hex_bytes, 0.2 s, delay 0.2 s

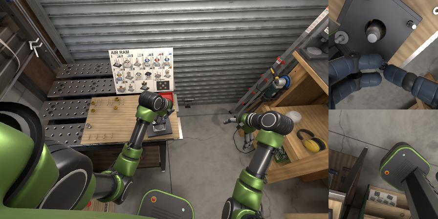R 350 679 310, 0 100 0, 47 0 -88, 126, tips 0 -75 146, 12 74 147, -12 74 147. L 0 705 408, 0 100 0, 77 0 63, 1, tips 0 9 128, 12 -10 131, -12 -8 131. Base. Camera 859, 0 83 56, 100 0 0

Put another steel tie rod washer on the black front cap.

8008008008008008000008008008008008008008008008008037FC80B800800800FFF800800800800800800800800800800800800
